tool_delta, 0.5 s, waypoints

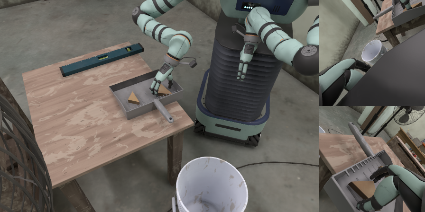R -3 689 720, 0 100 0, -80 0 -61, 58, tips 13 4 105, 18 74 105, 4 75 105. L 322 649 788, 3 100 8, 30 -9 95, 81, tips 13 10 103, 18 -89 104, 3 -90 105. Camera 1262, -2 74 68, 100 3 0

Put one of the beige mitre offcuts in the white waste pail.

R500500507500500500500t500500500i500500500m500500500 L500500500
